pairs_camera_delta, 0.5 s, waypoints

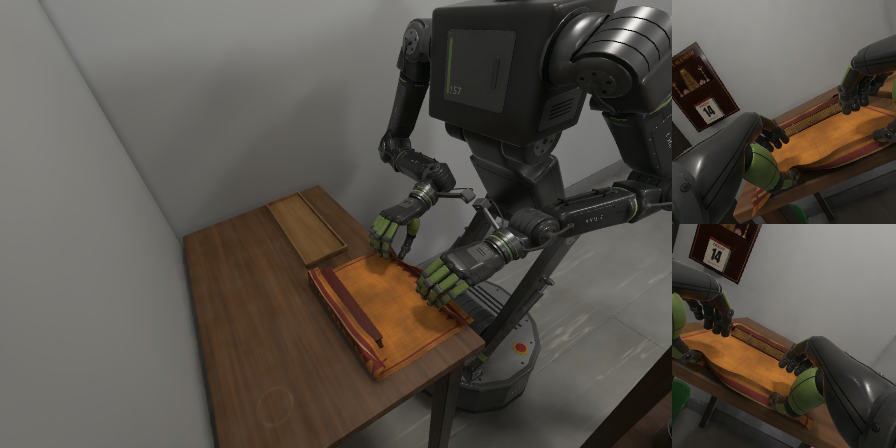R 133 69 727, -24 96 14, -79 -11 -60, 40, tips 15 19 124, 21 73 125, 4 74 125, -13 75 122, -27 79 110. L 193 132 629, -47 75 47, 79 11 60, 41, tips 15 -18 124, 21 -74 126, 4 -74 125, -13 -75 122, -28 -78 110. Base. Camera 549, -14 -79 -60

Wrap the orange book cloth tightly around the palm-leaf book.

R: position x=-1 y=+3 z=+1 rotation rx=+1.0 ry=+1.2 rz=-1.9 grip=-15 thumb thumb_x=+0 thumb_y=+6 thumb_z=+0 index index_x=+0 index_y=-10 index_z=+0 middle middle_x=+0 middle_y=-10 middle_z=+0 ring ring_x=+0 ring_y=-12 ring_z=+0 little little_x=+0 little_y=-6 little_z=+0 | L: position x=-1 y=+3 z=+1 rotation rx=+1.1 ry=+1.3 rz=-2.0 grip=-16 thumb thumb_x=+0 thumb_y=-7 thumb_z=+0 index index_x=+0 index_y=+11 index_z=+0 middle middle_x=+0 middle_y=+10 middle_z=+0 ring ring_x=+0 ring_y=+12 ring_z=+0 little little_x=+0 little_y=+8 little_z=+0
